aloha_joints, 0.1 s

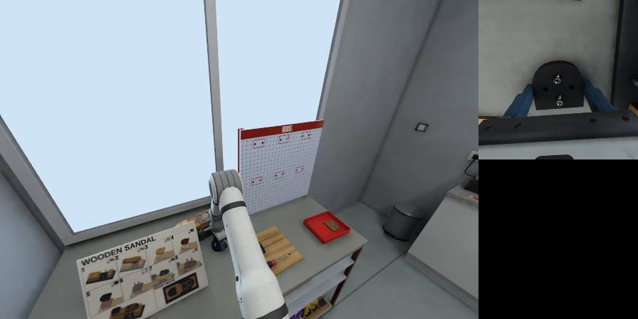R joints 4 56 96 0 29 -104, 620 -43 15, 0 0 -100, 98 18 0, 76. Torso joints 560. Base. Camera 7 112 843, 82 -38 -43, -42 -91 0
[0.076, 0.969, 1.674, -0.003, 0.499, -1.822, 0.69, 0.560, 0.000, 0.000, 0.000]

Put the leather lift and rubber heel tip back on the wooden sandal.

[0.076, 0.960, 1.676, -0.002, 0.505, -1.822, 0.60, 0.560, 0.000, 0.000, 0.000]
